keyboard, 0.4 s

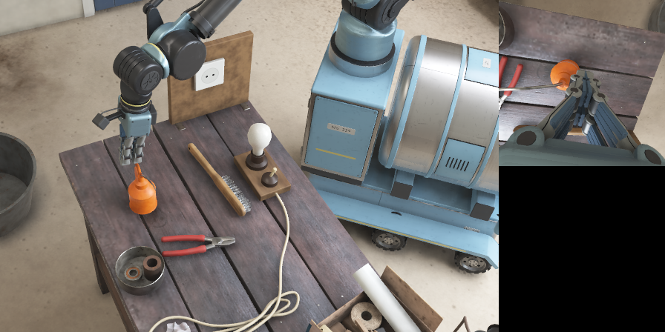R -207 1125 1017, -13 99 -5, -40 0 92, 0. Camera 1271, 5 75 66, 100 -6 0

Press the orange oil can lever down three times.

> d1 f5 w1 k1 e1 j1
